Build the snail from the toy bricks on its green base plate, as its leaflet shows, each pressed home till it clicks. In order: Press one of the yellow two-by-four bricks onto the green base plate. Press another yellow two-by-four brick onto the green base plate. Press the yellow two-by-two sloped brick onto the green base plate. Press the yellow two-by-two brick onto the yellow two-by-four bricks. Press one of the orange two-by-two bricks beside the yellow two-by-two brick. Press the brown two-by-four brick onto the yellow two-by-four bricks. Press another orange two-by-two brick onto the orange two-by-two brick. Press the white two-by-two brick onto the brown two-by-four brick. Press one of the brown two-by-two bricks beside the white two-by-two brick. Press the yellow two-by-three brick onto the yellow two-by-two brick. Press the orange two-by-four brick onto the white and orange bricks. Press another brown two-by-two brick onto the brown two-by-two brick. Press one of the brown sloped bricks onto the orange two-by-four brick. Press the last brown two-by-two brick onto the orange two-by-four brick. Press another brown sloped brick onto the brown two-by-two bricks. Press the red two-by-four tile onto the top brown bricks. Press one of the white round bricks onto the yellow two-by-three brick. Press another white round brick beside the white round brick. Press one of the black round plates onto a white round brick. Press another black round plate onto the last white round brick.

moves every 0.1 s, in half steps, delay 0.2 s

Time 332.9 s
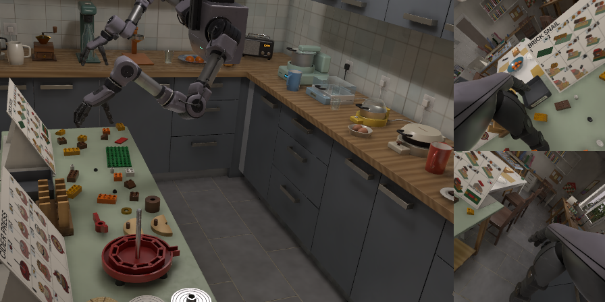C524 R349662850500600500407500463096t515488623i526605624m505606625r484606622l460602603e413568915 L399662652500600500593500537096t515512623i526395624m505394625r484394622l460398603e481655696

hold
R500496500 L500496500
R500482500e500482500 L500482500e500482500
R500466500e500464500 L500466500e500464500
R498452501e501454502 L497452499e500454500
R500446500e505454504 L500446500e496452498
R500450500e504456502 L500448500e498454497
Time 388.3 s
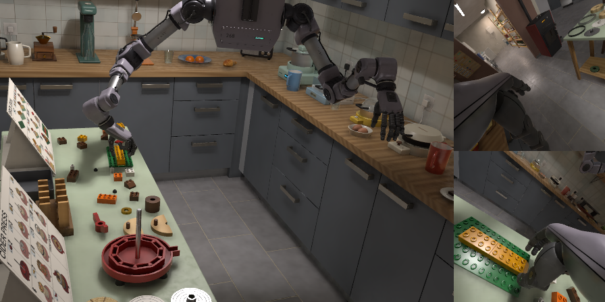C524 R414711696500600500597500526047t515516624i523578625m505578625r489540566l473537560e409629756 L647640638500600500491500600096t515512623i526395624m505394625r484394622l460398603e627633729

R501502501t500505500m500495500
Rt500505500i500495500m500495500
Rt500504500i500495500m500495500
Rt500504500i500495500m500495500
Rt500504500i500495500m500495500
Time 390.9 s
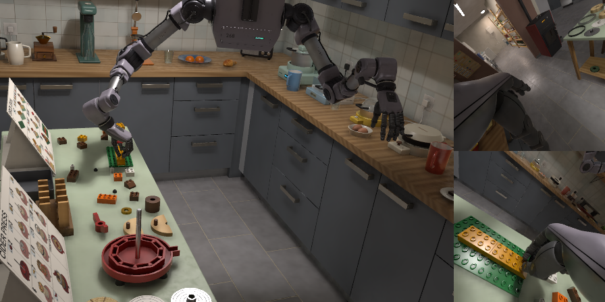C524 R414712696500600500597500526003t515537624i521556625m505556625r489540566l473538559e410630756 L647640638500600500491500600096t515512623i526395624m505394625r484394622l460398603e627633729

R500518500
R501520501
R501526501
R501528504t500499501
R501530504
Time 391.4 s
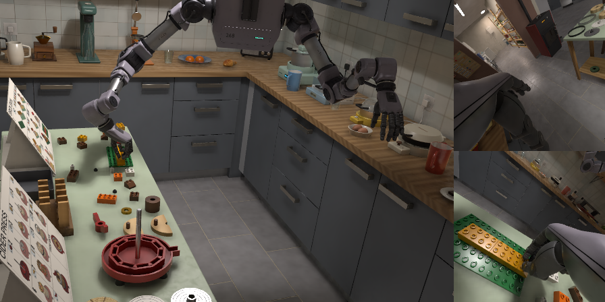C524 R414713696500600500597500526002t515538624i521556625m505556625r489540566l473538559e412631755 L647640638500600500491500600096t515512623i526395624m505394625r484394622l460398603e627632729

hold
R501526504
R501516504
R501506504t500497501
R501496504i500498500
R501490504t500497501
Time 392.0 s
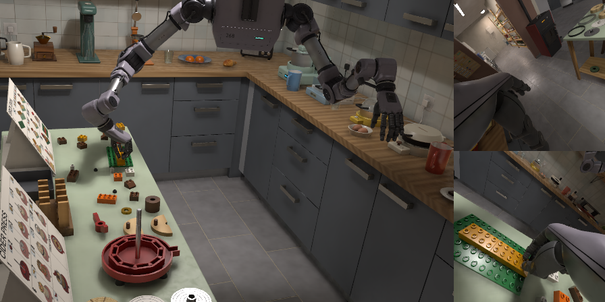C524 R414713696500600501597500526002t515539624i521557626m505556625r489540566l473538559e411631755 L647640638500600500491500600096t515512623i526395624m505394625r484394622l460398603e627633729

R501490501t500499500
R500494500i500501500
Rt500501499i500501500
hold
hold
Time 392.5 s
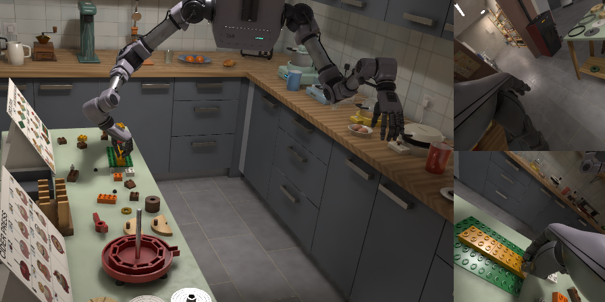C524 R414712696500600500597500526004t515537625i521555626m505556625r489540566l473538559e410629756 L647640638500600500491500600096t515512623i526395624m505394625r484394622l460398603e627633729

hold
R501504499
R501508499
R501514499
R500518500
R500522500
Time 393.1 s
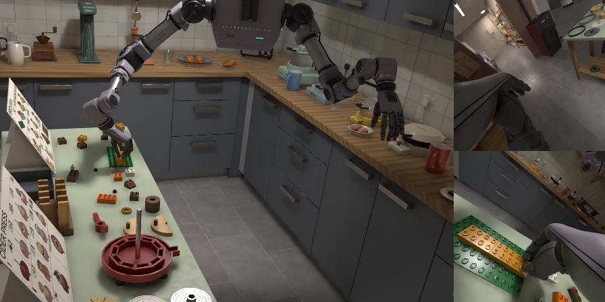C524 R414713696500600500597500526003t515538624i521556626m505556625r489540566l473538559e410630756 L647640638500600500491500600096t515512623i526395624m505394625r484394622l460398603e627633729

R499528501
R500534503
R500536503t499499501
Ri500499500
R503534503t500501500i500498499m500498499
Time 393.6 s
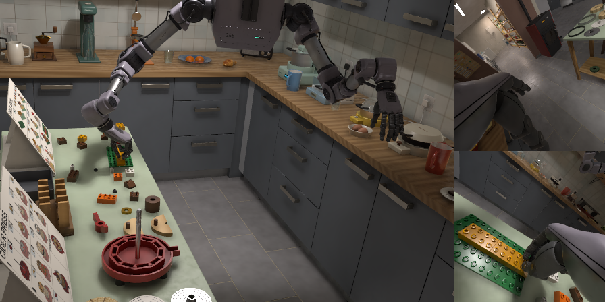C524 R414714696500600501596499526003t516539624i521557625m505556625r489540566l473538559e412631754 L647640638500600500491500600096t515512623i526395624m505394625r484394622l460398603e627632729

R504522504t500506498i500494498m500496498r500501498l500500498
R504510504t500508497i499493498m500495498r500500497
R504500504l500500497
R506490503r500500497
R500486500t500494502i500502501m500504502r500500502l500499502
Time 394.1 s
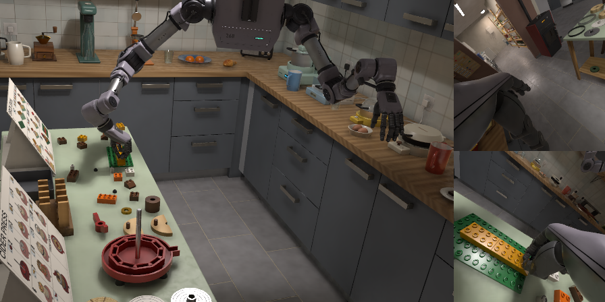C524 R414714696499600500597500526000t515543623i521553624m505552623r489540564l473538558e411631755 L647640638500600500491500600096t515512623i526395624m505394625r484394622l460398603e627633729

R497490500t500495502r500500503
Ri500502501
hold
R500500500
hold
R500498500
R500486497500506500500
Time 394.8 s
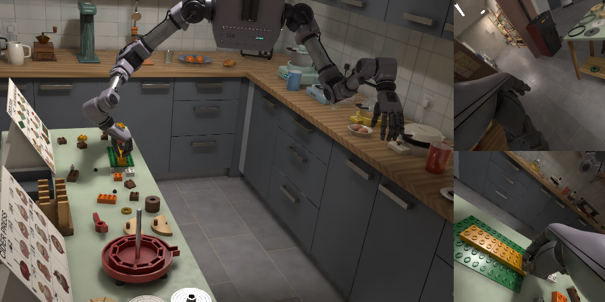C524 R414712696500600500597500526002t515538624i521556626m505555625r489540566l473537559e410629756 L647640638500600500491500600096t515512623i526395624m505394625r484394622l460398603e627633729

R497476494500516500500
R493480490500526500500
R491492486500534500500
R490500485499538499500
R489500483499540499500
